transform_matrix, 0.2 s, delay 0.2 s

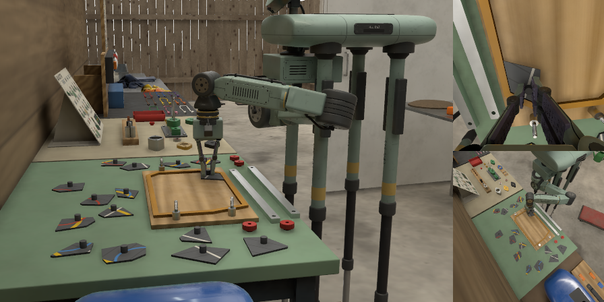R 456 167 35, 0 0 -100, 99 -15 0, 12. Base. Camera 695 1623 428, -19 -96 -22, -98 20 0
matrix: 0.149 0.989 -0.002 0.456 0.989 -0.149 0.001 0.167 0.001 -0.002 -1.000 0.035; gripper: 0.012
base: 0.000 0.000 0.000

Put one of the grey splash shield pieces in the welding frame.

matrix: 0.149 0.989 -0.002 0.457 0.989 -0.149 0.001 0.168 0.001 -0.002 -1.000 0.035; gripper: 0.026
